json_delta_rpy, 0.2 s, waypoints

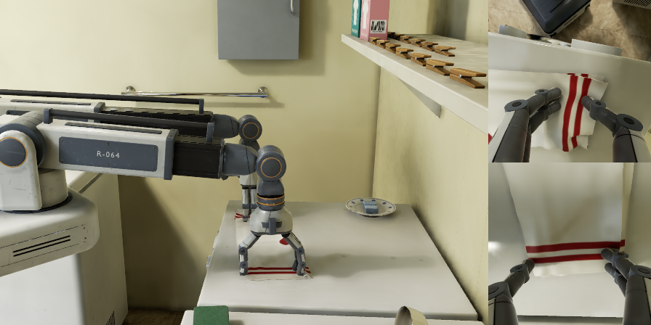R 435 -492 16, 2 -1 -100, 78 -62 2, 103, tips 0 -62 145, 12 55 147, -12 62 146. L 607 -219 18, -2 -1 -100, 62 79 -2, 30, tips 0 27 145, 12 -20 146, -12 -20 147. Camera -296 -1256 575, 62 73 -28, 76 -65 -1

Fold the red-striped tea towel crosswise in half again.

{"right": {"position": {"x": 3.2, "y": -2.4, "z": -2.0}, "rotation": {"roll": -0.2, "pitch": -0.2, "yaw": 0.0}, "grip": 0.88, "thumb": {"thumb_x": 0.0, "thumb_y": -5.8, "thumb_z": -0.6}, "index": {"index_x": 0.0, "index_y": 4.5, "index_z": -0.1}, "middle": {"middle_x": 0.0, "middle_y": -1.0, "middle_z": 0.0}}, "left": {"position": {"x": 0.3, "y": 0.2, "z": -2.1}, "rotation": {"roll": -0.4, "pitch": 0.9, "yaw": 0.0}, "thumb": {"thumb_x": 0.0, "thumb_y": 0.2, "thumb_z": -0.3}, "index": {"index_x": 0.0, "index_y": 0.0, "index_z": 0.1}, "middle": {"middle_x": 0.0, "middle_y": -0.2, "middle_z": 0.2}}}
